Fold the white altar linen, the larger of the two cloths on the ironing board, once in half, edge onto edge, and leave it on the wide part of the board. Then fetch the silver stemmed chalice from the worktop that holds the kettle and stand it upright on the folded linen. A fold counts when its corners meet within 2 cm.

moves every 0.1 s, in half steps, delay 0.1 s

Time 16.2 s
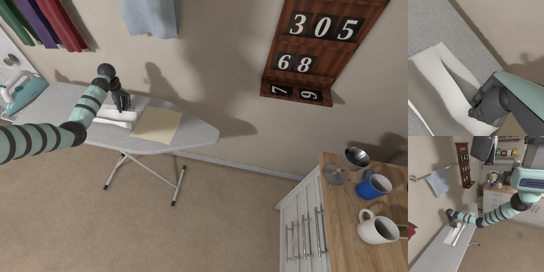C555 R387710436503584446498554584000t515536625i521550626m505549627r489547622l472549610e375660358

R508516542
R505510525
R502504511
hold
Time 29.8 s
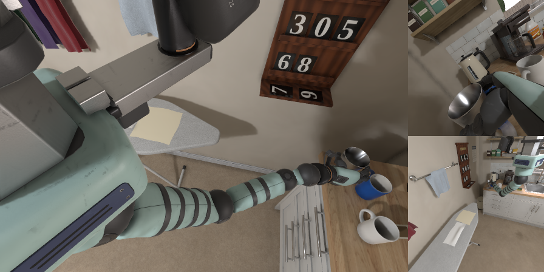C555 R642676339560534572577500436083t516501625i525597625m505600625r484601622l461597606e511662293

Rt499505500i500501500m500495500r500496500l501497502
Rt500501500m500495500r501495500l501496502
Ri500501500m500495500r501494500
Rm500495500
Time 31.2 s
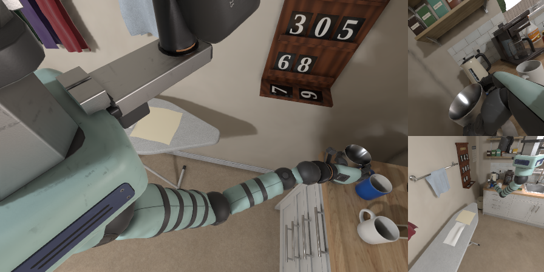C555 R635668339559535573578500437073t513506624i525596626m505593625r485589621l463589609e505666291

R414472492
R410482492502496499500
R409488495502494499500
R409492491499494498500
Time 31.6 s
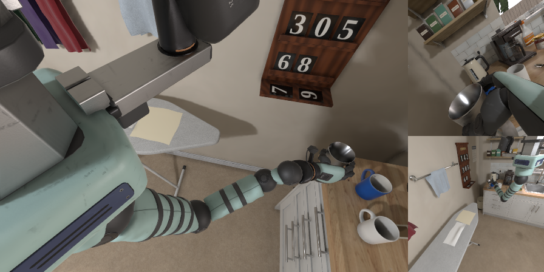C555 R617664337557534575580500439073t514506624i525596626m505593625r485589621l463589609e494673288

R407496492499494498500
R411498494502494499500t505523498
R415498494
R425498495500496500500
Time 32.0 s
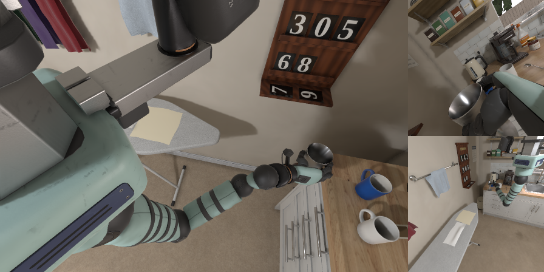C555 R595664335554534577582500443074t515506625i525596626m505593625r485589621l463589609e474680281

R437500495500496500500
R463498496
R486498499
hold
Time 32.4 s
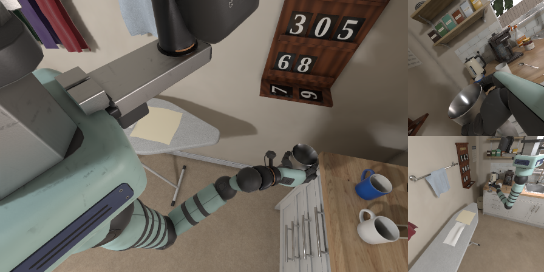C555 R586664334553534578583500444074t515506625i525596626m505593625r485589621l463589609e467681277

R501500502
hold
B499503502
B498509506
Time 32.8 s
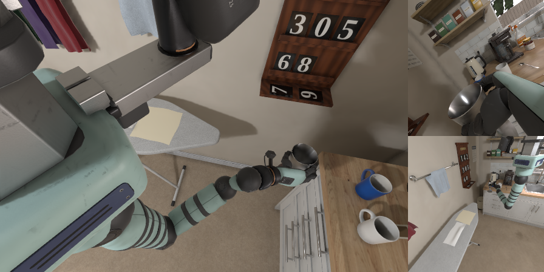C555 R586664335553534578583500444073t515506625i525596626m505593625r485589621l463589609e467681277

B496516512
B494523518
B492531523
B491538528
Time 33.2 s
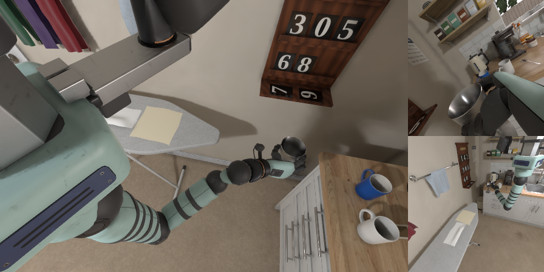C555 R573664346548534580586500448073t515506625i525596626m505593625r485589621l463589609e458681283

B489543533
B487549537
B485554541
B484558544
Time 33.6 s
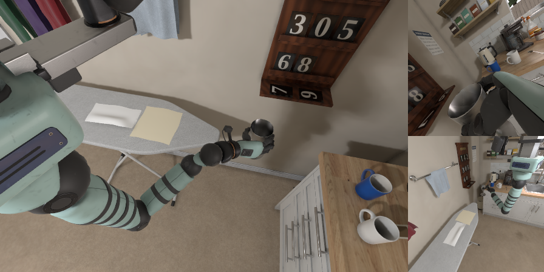C555 R549664366541534585590500457073t515506625i525596626m505593625r485589621l463589609e443681290

B483561547
B483564549
B482567551
B481568551
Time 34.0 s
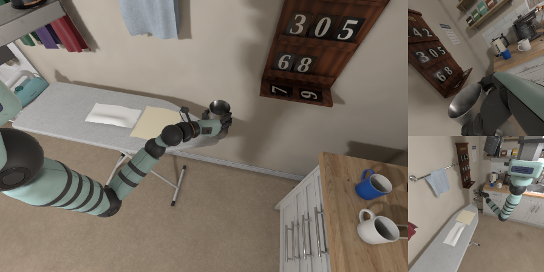C555 R503664394526534590596500472073t515506625i525596626m505593625r485589621l463589609e408681303

B481568552
B481567551
B481565550
B482563548
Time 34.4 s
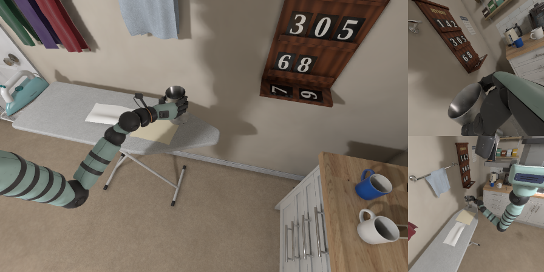C555 R455664414512534593599500488073t515506625i525596626m505593625r485589621l463589609e376681308

B483561546
B485557544
B486552540
B488547536
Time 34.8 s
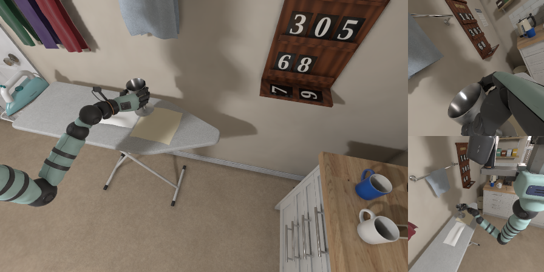C555 R413664424499534594600500501073t516506625i525596626m505593625r485589621l463589609e348681309

B489542531
Rt502523498i499486501m500491500 B491536527
B493528522
B495521516
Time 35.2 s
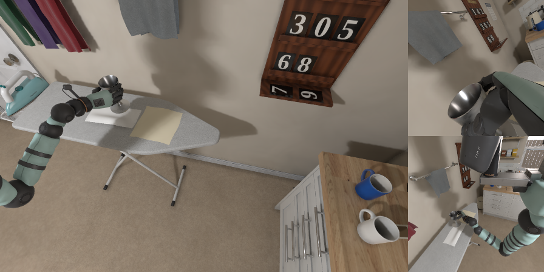C555 R385664428491534593600500510073t515506624i525596625m505593625r485589621l463589609e331681308

B497514511
B498507505
hold
hold
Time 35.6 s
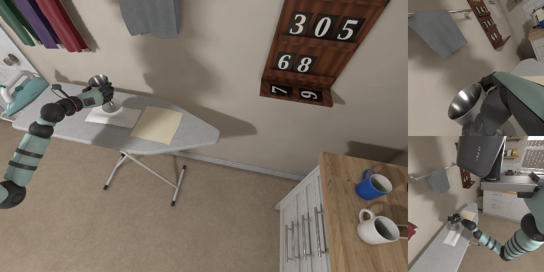C555 R378664428489534593599500512073t514506624i525596625m505593625r485589621l463589609e327681307

hold
R500498500
hold
hold
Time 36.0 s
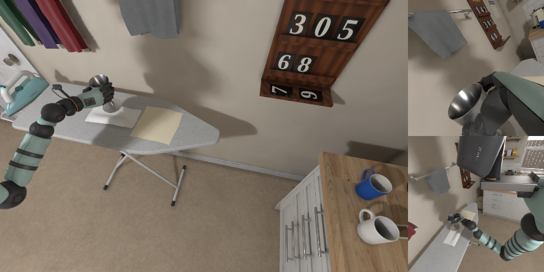C555 R379664428489534593599500512073t514506624i525596625m505593625r485589621l463589609e327681307

R489518502t505523498
R481540504
R479550503
R482548506
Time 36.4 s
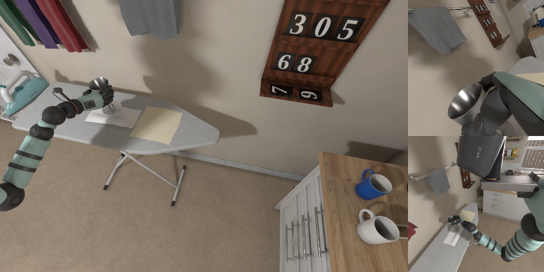C555 R376671428489534593599500512074t516506625i525596625m505593625r485589621l463589609e325681304

R486546504
R492540502
R496534500
R498528501
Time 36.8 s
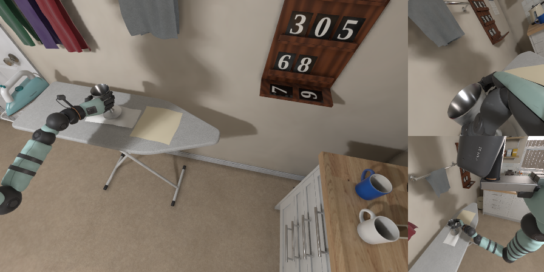C555 R374680429489534593599500512074t516506625i525596625m505593625r485589621l463589609e324682302

R500520500
R500512500
R500504500
hold
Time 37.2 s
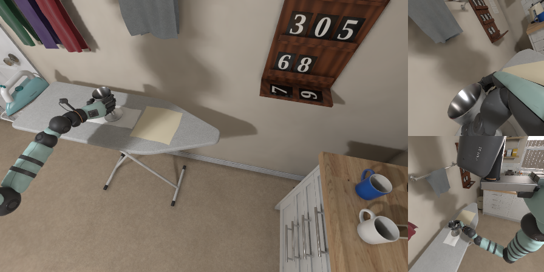C555 R373684429489534593599500512073t516506625i525596625m505593625r485589621l463589609e324682301

hold
R500502500t502518499i499489501m500493500
Rt501507500i500496501m500497500
Rt500499500i500501500m500501500
Rr500501500l500501500
Ri500501500m500501500r500502500
Rt501500500i500501500m500501500l500502499
Rt500498500i500503500m500503500r500503500l499503499
Rt500492500i500505500m500506500r499508500l498507497
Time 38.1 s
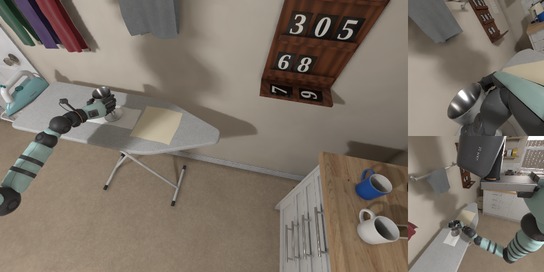C555 R373684429489534593599500512078t516503624i525599625m505595625r485591621l463588609e324682301

Rt499487499i501506499m500509500r499510500
Rt499490499m500506500r499509500l498507497
Rm500502500l499506497
Rt500499500l499506497
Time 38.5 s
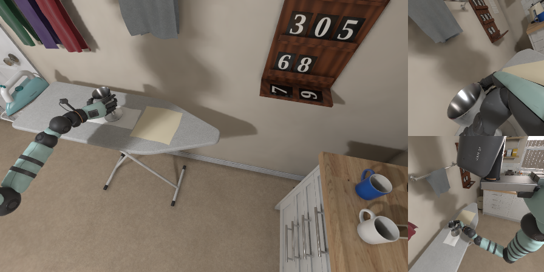C555 R373684429489534593599500512096t515491624i526603625m505603625r484601622l462595607e324682301

R502498499m500501500r500501500l499504498
R502492483t500497500i500504499m500504500r500504500l499506497
R506486462
R508478438r500503500l499504498
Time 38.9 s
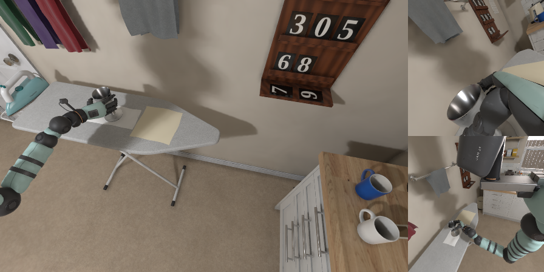C555 R374683428489534593599500512096t515490624i526603625m505604625r484603622l461598605e324682300

R510468422i500501500
R510460411
R510456411
R511456415
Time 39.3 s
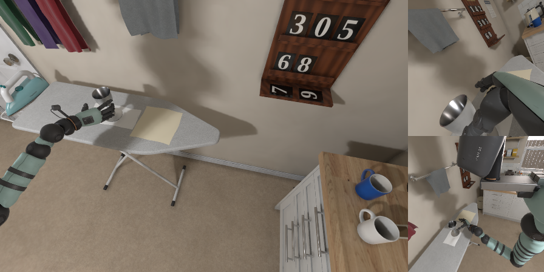C555 R376675409489534593599500512096t515488623i526605625m505606625r484606622l460602603e317681284

R509456421
R508460430
R506466443
R504478467
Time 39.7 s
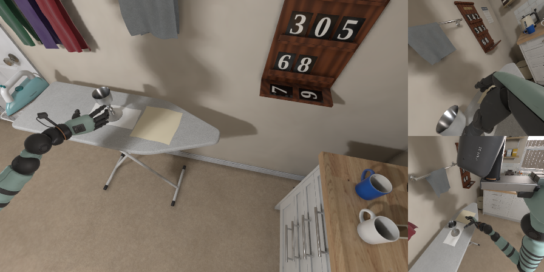C555 R378666392489535593599500512096t515488623i526604625m505606625r484606622l460602603e307679279

R503492489
hold
hold
hold
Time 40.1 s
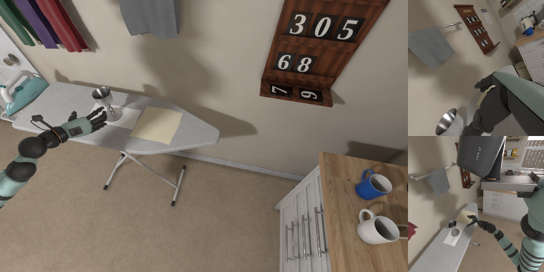C555 R378664389489534593599500512096t515488623i526604625m505606625r484606622l460602603e306679280

hold
hold
hold
hold
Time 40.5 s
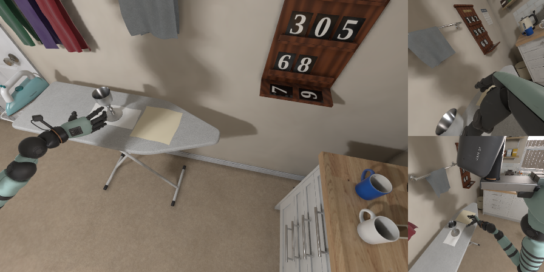C555 R378664389489534593599500512096t515488623i526604625m505606625r484606622l460602603e306679280

hold
hold
hold
hold
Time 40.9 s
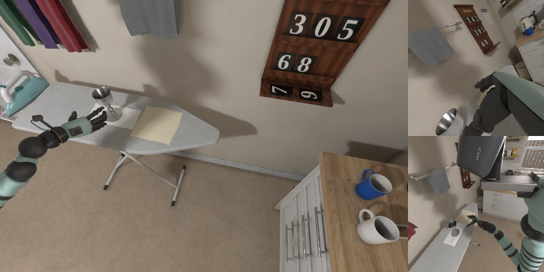C555 R378664390489534593599500512096t515488623i526604625m505606625r484606622l460602603e306679280

done
